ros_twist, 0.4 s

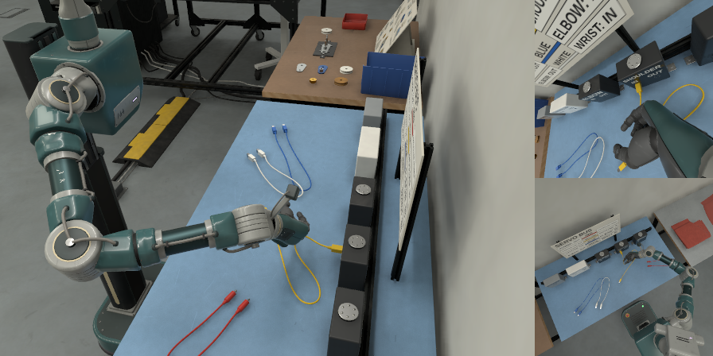R 575 -101 134, -19 93 -30, 75 -6 -66, 13, tips 14 27 124, 15 67 125, 7 44 74, -10 40 66, -21 39 59. Base. Camera 716 -843 845, -21 75 -63, 97 24 -3

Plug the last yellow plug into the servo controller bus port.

twist: {linear: {x: -0.089, y: 0.084, z: -0.033}, angular: {x: -0.42, y: -0.89, z: 0.73}}
gripper: {position: 0.013}
thumb: {thumb_x: 0.000, thumb_y: 0.000, thumb_z: 0.000}
index: {index_x: 0.000, index_y: 0.000, index_z: 0.000}
middle: {middle_x: 0.000, middle_y: 0.000, middle_z: 0.000}
ring: {ring_x: 0.000, ring_y: 0.000, ring_z: 0.000}
little: {little_x: 0.000, little_y: 0.000, little_z: 0.000}
cmd_vel: {linear: {x: 0.000, y: 0.000}, angular: {z: 0.000}}
